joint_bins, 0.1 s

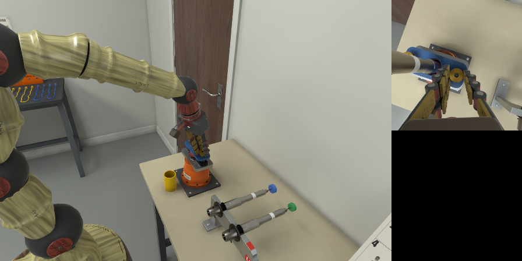R joints -5 -13 20 109 5 44 -12, 531 59 1014, 33 9 -94, 24 -97 -1, 26. Torso joints 55. Camera 130 -501 1506, 47 72 -51, 84 -54 2

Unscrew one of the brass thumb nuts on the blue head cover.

134 131 128 124 141 136 86 31 128
